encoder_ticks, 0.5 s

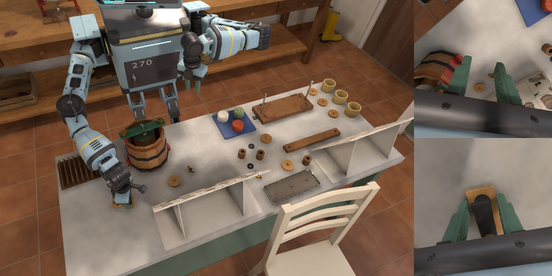R joints 98 26 -98 50 90 -73 134, 628 -275 23, 0 0 -100, 94 -33 0, 38. L joints 123 33 -82 121 -73 97 -138, 366 105 301, 0 0 -100, 73 68 0, 33. Torso joints 456. Base. Camera 1226 -202 1094, -58 26 -78, 37 93 3
3164,2346,937,2622,3069,1219,3577,38,3451,2423,1112,3420,1215,3153,480,33,456,0,0,2048

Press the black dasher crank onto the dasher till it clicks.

3164,2348,937,2624,3068,1219,3578,0,3451,2423,1112,3420,1215,3152,480,33,456,0,0,2048
